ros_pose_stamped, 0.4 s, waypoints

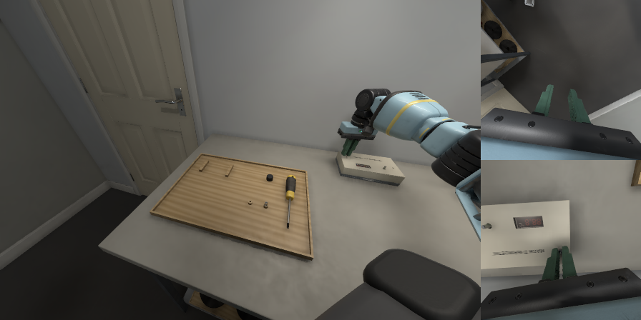R 523 -660 63, 2 1 -100, 53 85 1, 7. L 518 537 105, -1 1 -100, 0 100 1, 30. Base. Head -25 36. Camera 212 -37 421, 73 -34 -59, -42 -91 0
right_pose: {position: {x: 0.5234, y: -0.6597, z: 0.0627}, orientation: {x: 0.277, y: 0.961, z: 0.006, w: 0.007}}
right_gripper: {position: 0.0073}
left_pose: {position: {x: 0.5182, y: 0.5370, z: 0.1054}, orientation: {x: 0.000, y: -1.000, z: -0.005, w: 0.003}}
left_gripper: {position: 0.0300}
base: {forward: 0.0000, left: 0.0000, turn_left: 0.000}
head: {pan: -0.437, tilt: 0.628}

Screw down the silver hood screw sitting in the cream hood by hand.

right_pose: {position: {x: 0.5231, y: -0.6598, z: 0.0625}, orientation: {x: 0.657, y: 0.754, z: 0.006, w: 0.003}}
right_gripper: {position: 0.0003}
left_pose: {position: {x: 0.5181, y: 0.5375, z: 0.1058}, orientation: {x: 0.000, y: -1.000, z: -0.005, w: 0.003}}
